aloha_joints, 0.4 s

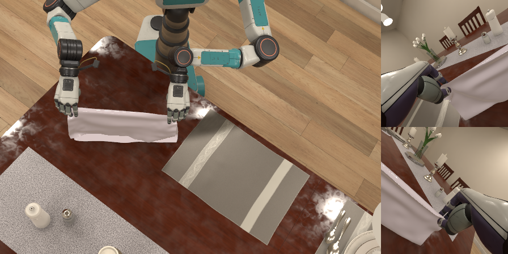R joints 0 53 24 120 42 -67 22, 504 -455 151, 32 -6 -95, 93 -16 32, 0, tips 14 36 122, 21 51 120, 3 49 124, -13 48 120, -28 50 106. L joints 79 11 -79 104 21 -88 75, 567 -124 164, 31 -6 -95, -93 17 -32, 0, tips 18 -45 121, 21 -61 122, 4 -50 124, -12 -49 119, -28 -52 107. Torso joints 320. Camera 1191 -333 1557, -38 18 -91, 17 98 12
[1.374, 0.187, -1.373, 1.814, 0.361, -1.543, 1.307, 0.00, 0.018, -0.045, 0.121, 0.021, -0.061, 0.122, 0.004, -0.050, 0.124, -0.012, -0.049, 0.119, -0.028, -0.052, 0.107, -0.001, 0.928, 0.410, 2.096, 0.727, -1.169, 0.376, 0.00, 0.014, 0.036, 0.122, 0.021, 0.051, 0.120, 0.003, 0.049, 0.124, -0.013, 0.048, 0.120, -0.028, 0.050, 0.106, 0.320]

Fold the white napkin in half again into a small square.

[1.272, 0.233, -1.511, 1.954, 0.101, -1.567, 1.447, 0.00, 0.016, -0.054, 0.118, 0.021, -0.058, 0.122, 0.005, -0.044, 0.122, -0.012, -0.049, 0.119, -0.028, -0.052, 0.107, -0.212, 0.733, 0.519, 2.183, 0.619, -0.964, 0.287, 0.00, 0.016, 0.049, 0.117, 0.021, 0.047, 0.118, 0.004, 0.044, 0.121, -0.013, 0.048, 0.120, -0.028, 0.050, 0.106, 0.320]
